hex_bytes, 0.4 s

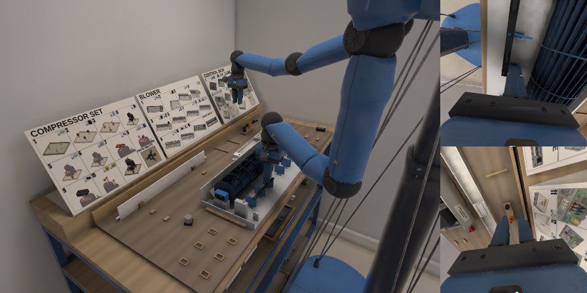R 84 460 1408, 1 100 0, -77 1 63, 22. L 175 594 893, 0 100 0, -83 0 56, 0. Base. Camera 666, -1 46 89, 100 2 0

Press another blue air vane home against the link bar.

800800800800800800C457FD804836800800800FFF800800800
